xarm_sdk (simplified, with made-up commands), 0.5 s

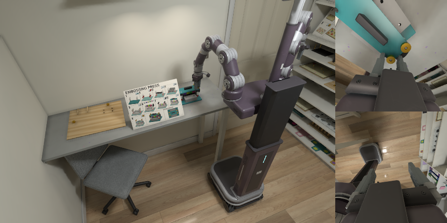R 230 -470 328, 0 0 -100, 0 -100 0, 94. L 468 231 115, 0 0 -100, 57 -82 0, 36. Base. Camera -843 915 1094, 73 -22 -65, -34 -94 -5
right.set_servo_cartesian([229.7, -469.8, 328.3, 179.7, 0.1, 0.1])
right.set_gripper_position(848)
left.set_servo_cartesian([468.2, 230.6, 115.3, 179.8, 0.0, 34.7])
left.set_gripper_position(323)
base.move(0.0, 0.0, 0.0)

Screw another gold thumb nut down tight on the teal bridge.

right.set_servo_cartesian([229.3, -469.9, 328.3, 179.7, 0.0, 0.1])
left.set_servo_cartesian([468.6, 230.4, 116.1, 179.8, 0.0, 34.6])
left.set_gripper_position(289)
base.move(0.0, -0.2, 0.0)
